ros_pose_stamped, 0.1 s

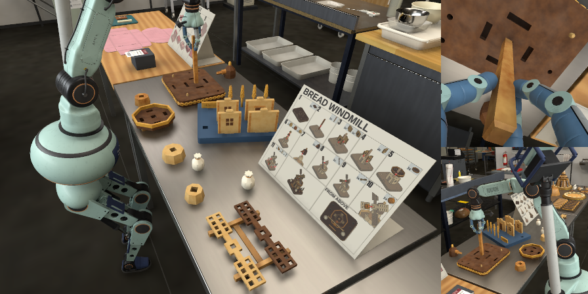R 446 231 208, -2 2 -100, -18 98 2, 10, tips 0 -27 146, 5 1 148, -6 2 147. Base. Camera 229 -1127 690, 19 77 -61, 97 -24 0
pose: {position: {x: 0.4456, y: 0.2313, z: 0.2080}, orientation: {x: 0.089, y: -0.996, z: -0.010, w: 0.007}}
gripper: {position: 0.0103}
thumb: {thumb_x: 0.0000, thumb_y: -0.0274, thumb_z: 0.1461}
index: {index_x: 0.0054, index_y: 0.0012, index_z: 0.1478}
middle: {middle_x: -0.0063, middle_y: 0.0016, middle_z: 0.1475}
base: {forward: 0.0000, left: 0.0000, turn_left: 0.000}

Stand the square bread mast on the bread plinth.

gripper: {position: 0.0136}
thumb: {thumb_x: 0.0000, thumb_y: -0.0293, thumb_z: 0.1451}
index: {index_x: 0.0064, index_y: 0.0033, index_z: 0.1478}
middle: {middle_x: -0.0074, middle_y: 0.0036, middle_z: 0.1475}
base: {forward: -0.0001, left: -0.0001, turn_left: 0.000}
